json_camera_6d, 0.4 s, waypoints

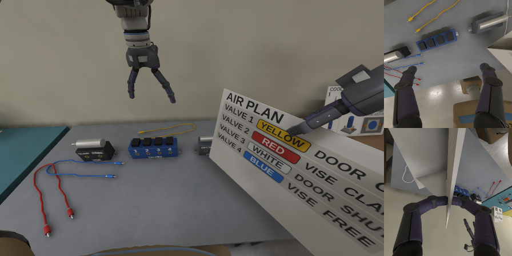R 217 5 279, -37 49 79, -79 29 -54, 0, tips 0 -6 129, 0 8 130. L -136 -105 432, 0 74 68, 98 14 -15, 126, tips 0 75 146, 0 -74 147. Base. Head 12 42. Camera 583, 0 -74 -68
{"right": {"position": [0.217, 0.005, 0.279], "rotation": [0.489, 0.826, -0.280, -0.792, 0.285, -0.540], "gripper": 0.000, "thumb": [0.000, -0.006, 0.129], "index": [0.000, 0.008, 0.130]}, "left": {"position": [-0.136, -0.105, 0.432], "rotation": [0.201, -0.662, 0.722, 0.980, 0.136, -0.148], "gripper": 0.126, "thumb": [0.000, 0.075, 0.146], "index": [0.000, -0.074, 0.147]}, "base": [0.000, 0.000, 0.000], "head": [0.203, 0.742]}

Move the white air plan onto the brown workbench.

{"right": {"position": [0.357, -0.024, 0.326], "rotation": [0.057, 0.951, -0.304, -0.969, -0.021, -0.245], "gripper": 0.000, "thumb": [0.000, 0.009, 0.117], "index": [0.000, -0.016, 0.110]}, "left": {"position": [-0.136, -0.105, 0.432], "rotation": [0.201, -0.662, 0.722, 0.980, 0.137, -0.148], "gripper": 0.126, "thumb": [0.000, 0.075, 0.146], "index": [0.000, -0.074, 0.147]}, "base": [0.000, 0.000, 0.000], "head": [0.203, 0.742]}
